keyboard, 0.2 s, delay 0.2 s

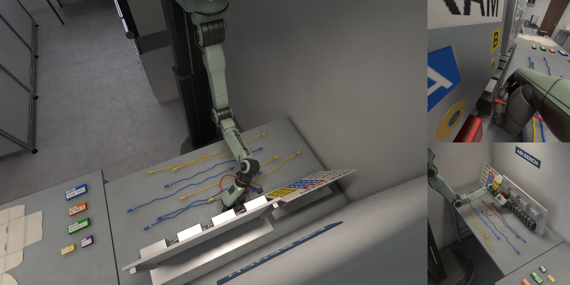R 93 1053 188, 21 89 -40, -91 4 -40, 6, tips 21 39 128, 24 75 131, 8 52 81, -14 50 72. Base. Camera 1968, -1 87 48, 100 1 0

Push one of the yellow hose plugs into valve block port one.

> a5 r13 w9 x1 middle 0 0 1
